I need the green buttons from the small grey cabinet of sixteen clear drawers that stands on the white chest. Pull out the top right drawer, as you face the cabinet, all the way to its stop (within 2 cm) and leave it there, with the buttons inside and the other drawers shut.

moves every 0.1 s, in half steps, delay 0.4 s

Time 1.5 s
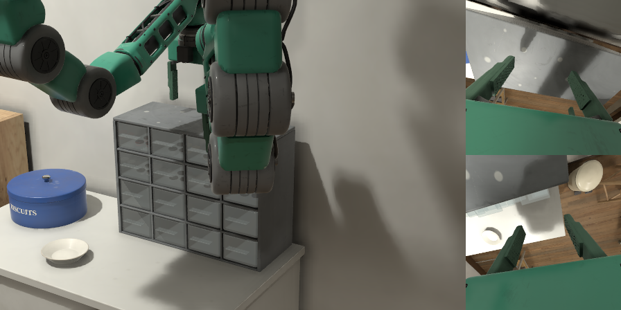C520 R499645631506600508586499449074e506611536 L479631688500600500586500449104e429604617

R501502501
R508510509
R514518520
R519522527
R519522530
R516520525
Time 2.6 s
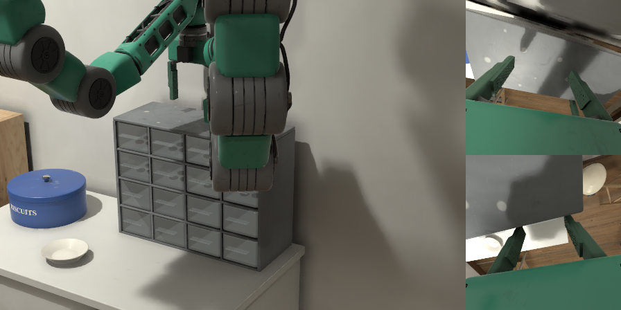C520 R503652638505599509586500449074e506612541 L479631689500600500586500449104e429604617

hold
hold
hold
hold
R495500490
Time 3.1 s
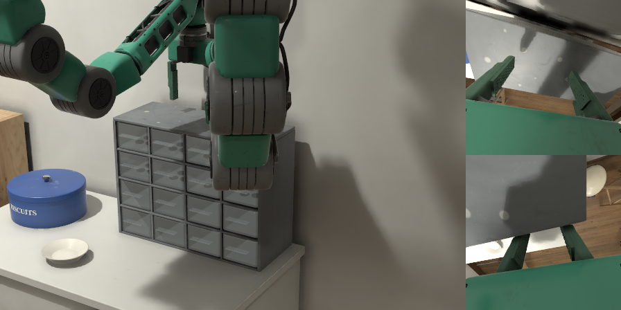C520 R504653640506599509586500449055e506612542 L479631689500600500586500449104e429604617

R487500478
R478500459
R468500442
R462500434
R462500431
R464500435
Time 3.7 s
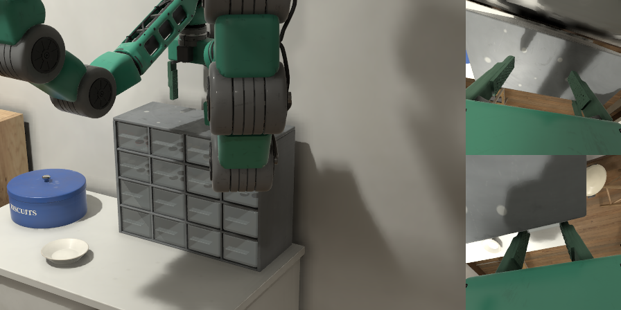C520 R503653638506599509586500449055e506612540 L479631689500600500586500449104e429604617

R467500441
R473500452
R478500462e507508471
R486500474e505512483 Le500500500
R491500484
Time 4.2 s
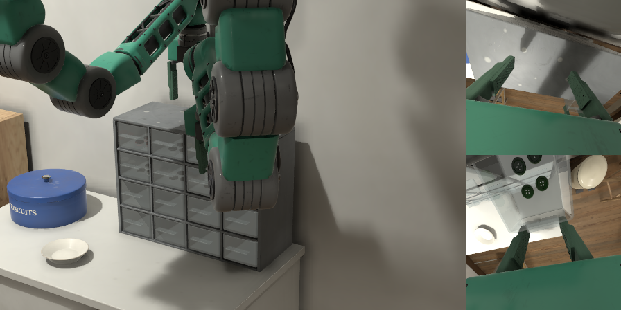C520 R493653622506599510586500449055e507614526 L479631689500600500586500449104e429604617

hold
R498500496
hold
hold
R498500496499500501519
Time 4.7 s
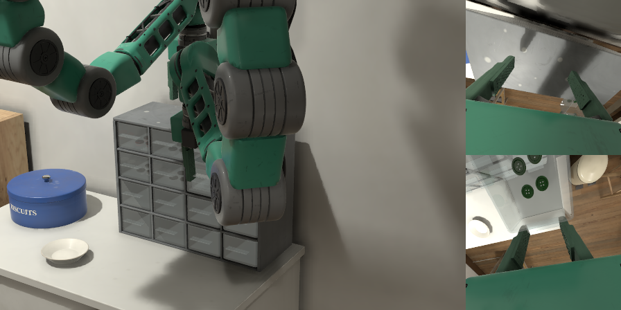C520 R488653613506599510586500449055e508616519 L479631689500600500586500449104e429604617

hold
hold
hold
hold
hold
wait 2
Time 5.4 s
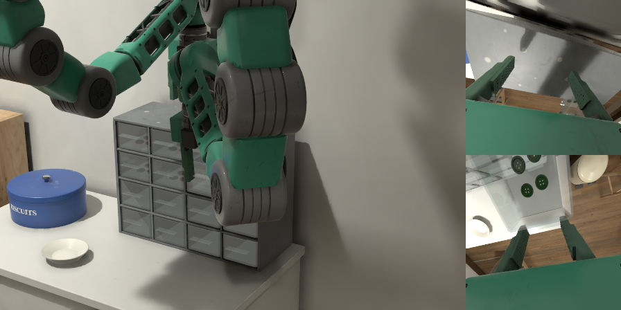C520 R488653613506599509586500449062e508616519 L479631688500600500586500449104e429604617

R497490495
R489474482
R481450467
R476424457
R475416459
R481432470
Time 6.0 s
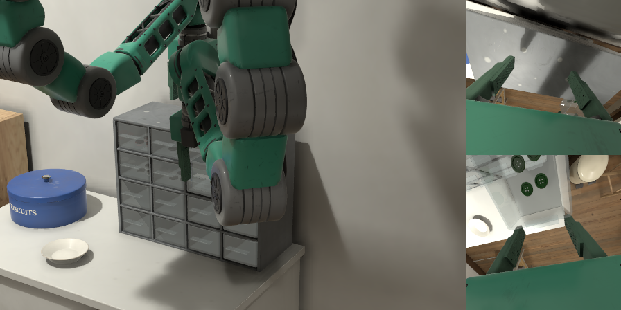C520 R488653612505599509586500449074e508615519 L479631689500600500586500449104e429604617

R489456482
R495480493
hold
hold
hold
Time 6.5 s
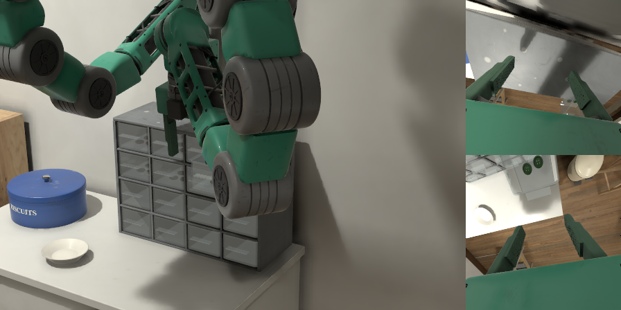C520 R482635603505599510586500449074e510611516 L479631689500600500586500449104e429604617

hold
hold
hold
hold
hold
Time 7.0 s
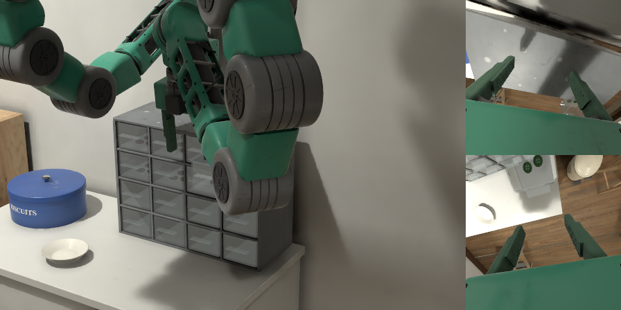C520 R482633603505599509586500449074e510610517 L479631689500600500586500449104e429604617

hold
hold
hold
hold
hold
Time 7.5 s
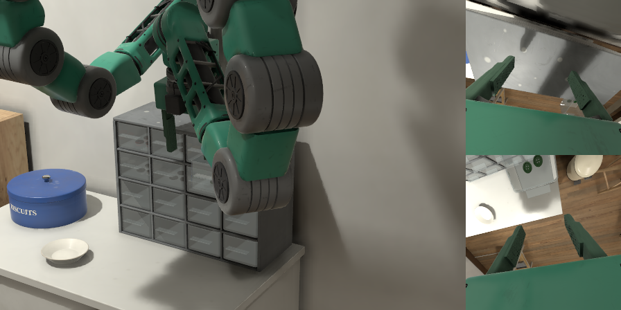C520 R482633603505599509586500449074e510610517 L479631689500600500586500449104e429604617

done
